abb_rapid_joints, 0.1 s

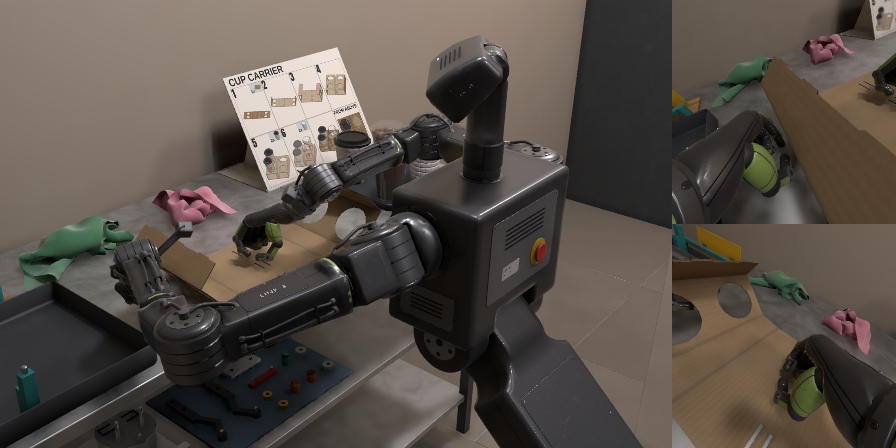R joints 87 20 -96 103 45 -53 89, 498 89 20, 0 36 -93, 96 27 11, 3, tips 17 34 106, 18 60 108, 7 43 74, -10 40 66, -22 39 60. L joints 61 75 -65 101 92 -44 21, 507 311 18, -2 -42 -91, -99 12 -4, 3, tips 17 -34 106, 18 -60 108, 6 -43 74, -10 -40 66, -21 -39 60. Torso joints 303. Base. Camera -650 1088 842, 61 -66 -44, -74 -67 0
T_ROB_R: MoveAbsJ [86.8,20.2,-96.5,102.6,45.2,-53.4,89.2], vmax, fine, tool0;
T_ROB_R: g_MoveTo 2.6;
T_ROB_R: Set_thumb [17.4,34.1,106.1];
T_ROB_R: Set_index [18.5,60.0,107.7];
T_ROB_R: Set_middle [6.6,43.4,73.9];
T_ROB_R: Set_ring [-9.9,40.4,65.7];
T_ROB_R: Set_little [-21.5,39.1,59.5];
T_ROB_L: MoveAbsJ [60.6,74.7,-64.8,100.9,92.5,-43.7,20.8], vmax, fine, tool0;
T_ROB_L: g_MoveTo 3.1;
T_ROB_L: Set_thumb [17.3,-33.6,106.0];
T_ROB_L: Set_index [18.0,-60.1,108.1];
T_ROB_L: Set_middle [6.4,-43.4,74.2];
T_ROB_L: Set_ring [-9.9,-40.3,66.1];
T_ROB_L: Set_little [-21.2,-39.1,59.7];
Set_torso [303.3];
Set_base [0.0,0.0,0.0];

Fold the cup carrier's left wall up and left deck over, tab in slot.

T_ROB_R: MoveAbsJ [89.6,28.3,-99.0,107.0,49.5,-49.3,77.7], vmax, fine, tool0;
T_ROB_R: g_MoveTo 2.4;
T_ROB_R: Set_thumb [17.5,33.8,106.2];
T_ROB_R: Set_index [18.2,59.6,107.5];
T_ROB_R: Set_middle [6.6,43.4,74.1];
T_ROB_R: Set_ring [-10.0,40.5,64.9];
T_ROB_R: Set_little [-21.3,39.1,59.5];
T_ROB_L: MoveAbsJ [60.4,74.7,-64.9,100.8,92.4,-43.4,20.8], vmax, fine, tool0;
T_ROB_L: g_MoveTo 3.3;
T_ROB_L: Set_index [18.2,-60.1,108.5];
T_ROB_L: Set_middle [6.4,-43.5,74.6];
T_ROB_L: Set_ring [-9.9,-40.2,66.5];
T_ROB_L: Set_little [-21.3,-39.0,59.0];
Set_torso [305.1];
Set_base [0.0,-0.1,0.0];
